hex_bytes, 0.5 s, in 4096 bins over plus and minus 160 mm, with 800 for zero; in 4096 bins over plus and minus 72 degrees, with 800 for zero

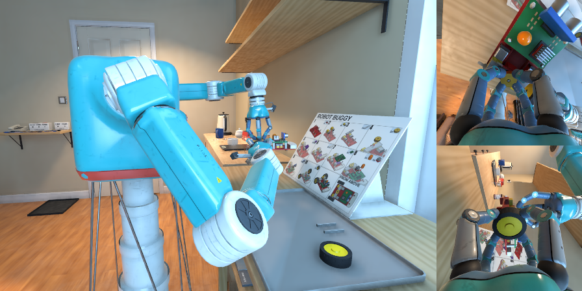R 143 158 813, 6 -1 100, 70 -71 -5, 49, tips 0 -31 122, 31 0 122, 0 32 123, -31 0 122. L 163 125 894, 9 100 0, 97 -9 -21, 18, tips 0 15 122, 17 0 122, 0 -16 122, -15 0 122. Base. Camera 1111, 0 17 98, 100 1 0

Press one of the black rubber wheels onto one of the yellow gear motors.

7FB7FE867800800800BA6800800800800800800800800800800800800800800800800800800F8A7F38098088008008008008008008007F3800800800800
